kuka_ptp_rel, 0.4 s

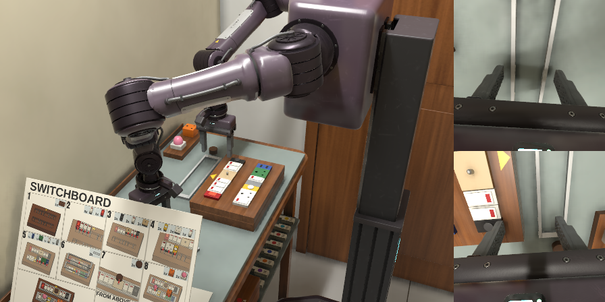R joints 79 32 -112 101 -65 -14 67, 402 -118 102, -1 0 -100, 100 1 -1, 74. L joints 80 39 -122 93 -52 -10 -55, 434 208 54, 0 0 -100, 30 95 0, 74. Torso joints 846. Base. Camera -171 1081 935, 35 -77 -53, -91 -40 -1

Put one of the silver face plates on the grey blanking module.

R: PTP_REL {A1 -2.60, A2 -4.58, A3 -0.35, A4 -12.19, A5 3.10, A6 2.80, A7 -6.70}
L: PTP_REL {A1 -0.30, A2 -1.98, A3 0.60, A4 -3.03, A5 -0.32, A6 1.39, A7 -0.45}
SET_torso({t1 -1.2})
